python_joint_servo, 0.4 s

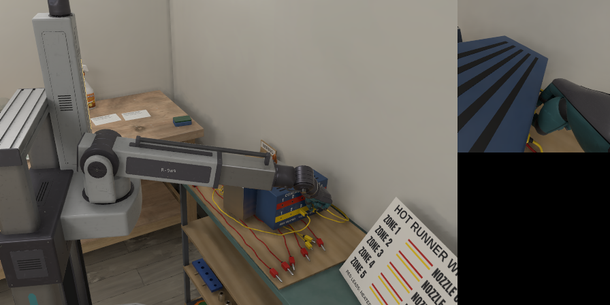R joints 6 81 152 32 -56 -35, 753 33 916, -9 22 -97, 93 36 0, 0, tips 15 43 121, 15 64 122, 7 33 70, -8 29 64, -17 31 57. Torso joints 704. Base. Camera 249 -1257 1884, 13 87 -48, 99 -14 1
arm.servo_j([0.102, 1.419, 0.152, 0.558, -0.973, -0.605])
arm.gripper.move(0.000)
arm.move_thumb(0.015, 0.043, 0.121)
arm.move_index(0.015, 0.064, 0.122)
arm.move_middle(0.007, 0.033, 0.070)
arm.move_ring(-0.008, 0.029, 0.064)
arm.move_little(-0.017, 0.031, 0.057)
torso.move(0.704)
base.move(0.000, 0.000, 0.000)

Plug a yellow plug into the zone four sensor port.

arm.servo_j([0.109, 1.419, 0.155, 0.563, -0.981, -0.615])
arm.move_thumb(0.024, 0.079, 0.096)
arm.move_index(0.025, 0.019, 0.099)
arm.move_middle(0.007, 0.032, 0.069)
arm.move_ring(-0.008, 0.029, 0.063)
arm.move_little(-0.017, 0.031, 0.058)
base.move(0.000, 0.000, 0.001)
